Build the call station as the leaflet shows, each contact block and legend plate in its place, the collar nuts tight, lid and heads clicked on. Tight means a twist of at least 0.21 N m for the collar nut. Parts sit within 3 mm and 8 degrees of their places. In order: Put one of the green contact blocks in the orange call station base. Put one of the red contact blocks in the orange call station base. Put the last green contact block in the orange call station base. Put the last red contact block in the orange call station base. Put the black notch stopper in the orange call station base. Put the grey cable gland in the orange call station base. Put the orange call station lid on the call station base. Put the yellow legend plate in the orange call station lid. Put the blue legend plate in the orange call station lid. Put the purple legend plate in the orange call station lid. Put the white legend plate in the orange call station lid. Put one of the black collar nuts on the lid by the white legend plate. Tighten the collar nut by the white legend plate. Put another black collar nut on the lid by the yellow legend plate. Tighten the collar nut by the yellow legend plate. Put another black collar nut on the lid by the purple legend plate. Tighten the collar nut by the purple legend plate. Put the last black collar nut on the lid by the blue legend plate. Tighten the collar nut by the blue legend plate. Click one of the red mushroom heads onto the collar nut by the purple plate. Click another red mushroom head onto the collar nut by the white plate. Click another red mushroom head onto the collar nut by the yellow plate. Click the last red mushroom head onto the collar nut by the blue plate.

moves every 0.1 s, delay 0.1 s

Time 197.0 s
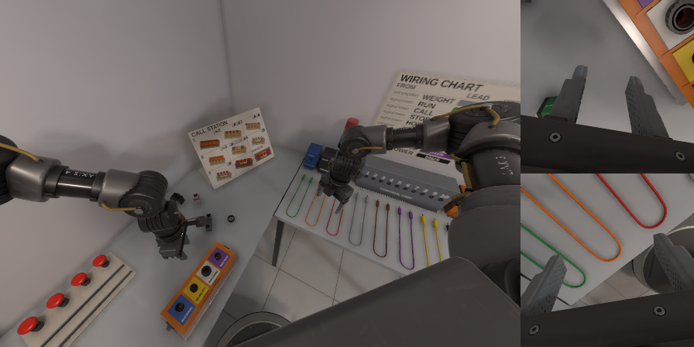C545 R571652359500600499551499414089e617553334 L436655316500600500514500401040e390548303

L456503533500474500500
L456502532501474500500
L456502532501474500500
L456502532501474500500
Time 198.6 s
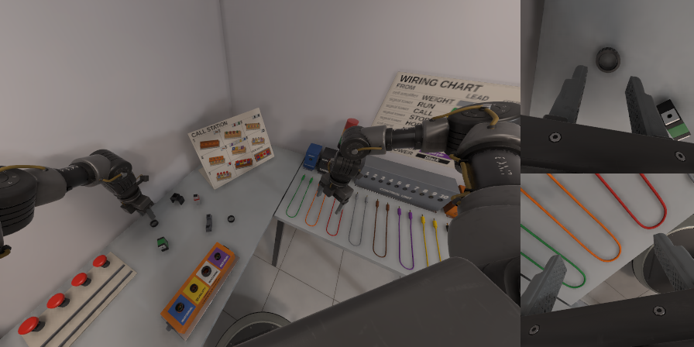C545 R571653359500600500551499414089e617553334 L386665354500600500593500463040e386564301

L501520500
L501528499
L500528499
L500525499501500500500
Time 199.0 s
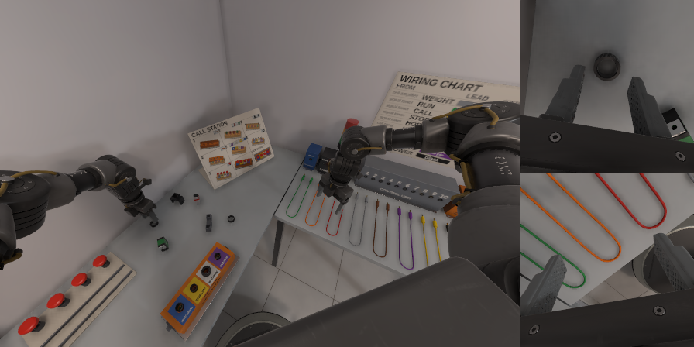C545 R571653359500600499551499414089e617553334 L386672354500600500593500463044e388569301

L500518499
L500509500
hold
hold
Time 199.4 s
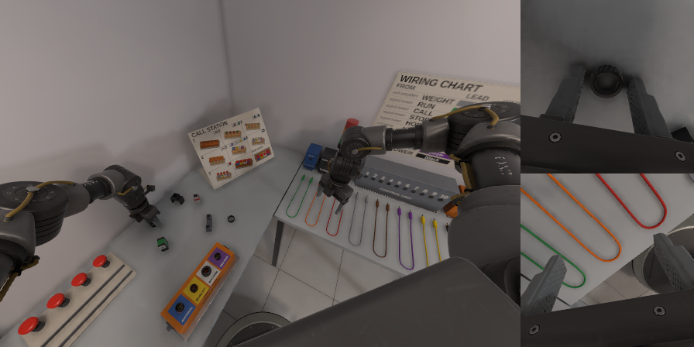C545 R571653359500600499551499414089e617553334 L386680354500600500593500463044e391575301

hold
L500500500500500500460
L500500500500500500460
L500500500500500500460
L500500500500500500468
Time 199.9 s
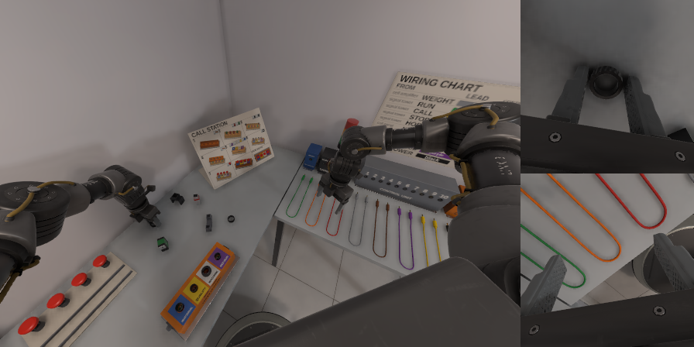C545 R571653359500600499551499414089e617553334 L386680354500600500593500463032e391575301

hold
hold
L500493499
L500481499
L500466500
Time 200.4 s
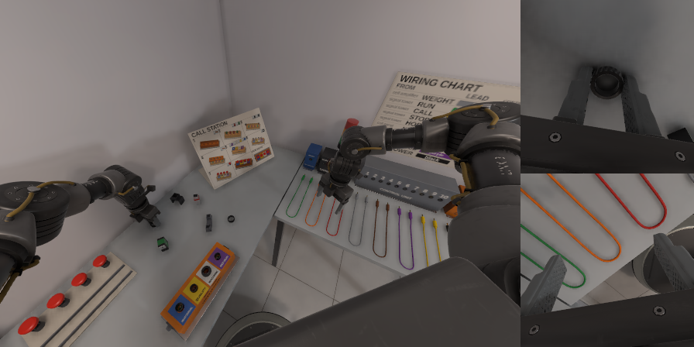C545 R571653359500600499551499414089e617553334 L386680354500600500593500463031e390575301

L502454498e482467495
L511453493e480468491
L527463483e481472489
L541477476
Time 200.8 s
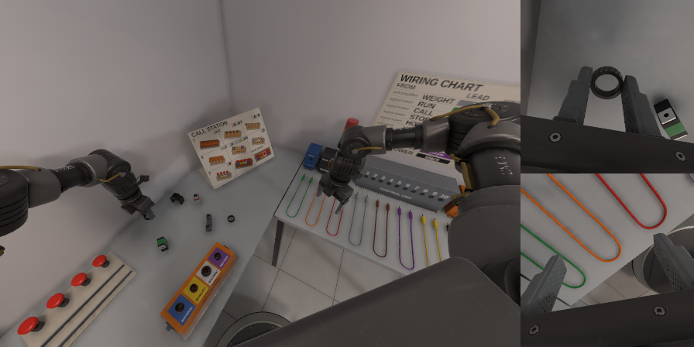C545 R571652359500600499551499414089e617553334 L387664354500600501593501463031e383562299

L548488472
L551494470
L552495470
L552495470
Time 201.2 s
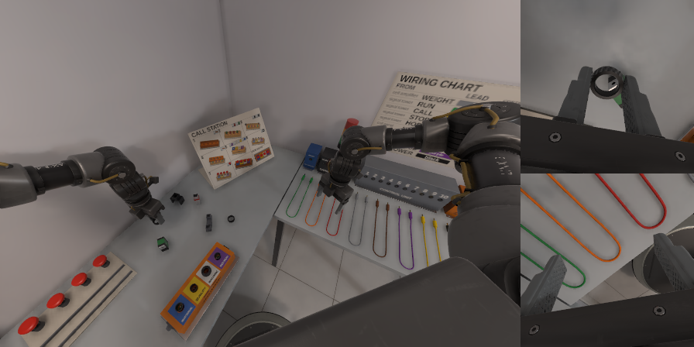C545 R571652359500600499551499414089e617553334 L406655342500600501593501463031e378557296

L551496470
L551496471
L548496472
L542496476
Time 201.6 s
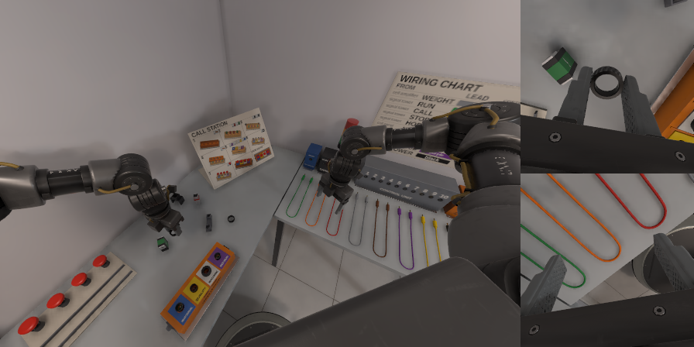C545 R571652359500600499551499414089e617553334 L427653330500600501593501463031e382557299

L532497481
L520498488
L508499495
hold
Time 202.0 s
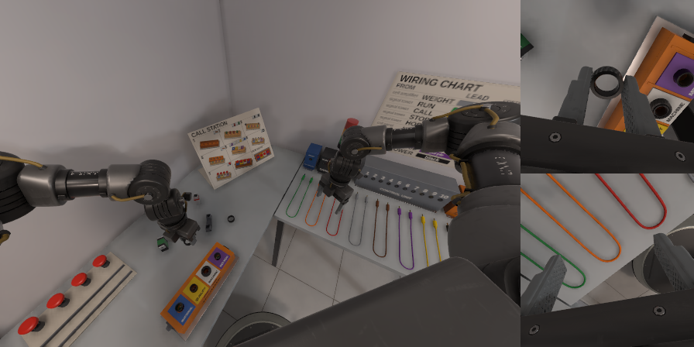C545 R571652359500600499551499414089e617553334 L440652322500600501593500463031e389558303

hold
hold
L500500499 B497500505
B487500519
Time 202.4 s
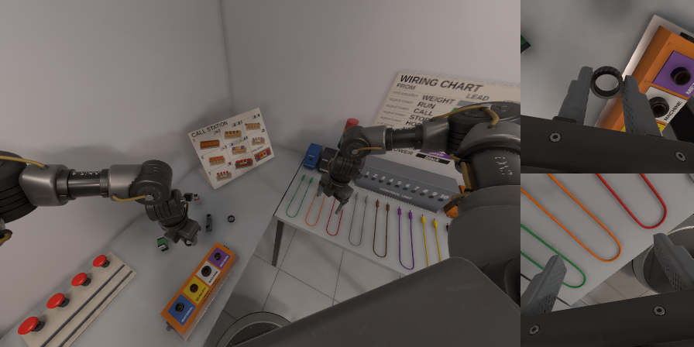C545 R571652359500600499551499414089e617553334 L441652321500600500593500463031e389558303

R499499499 B475499538
B467498551
R497496496 L498498495 B467498551
B475499538
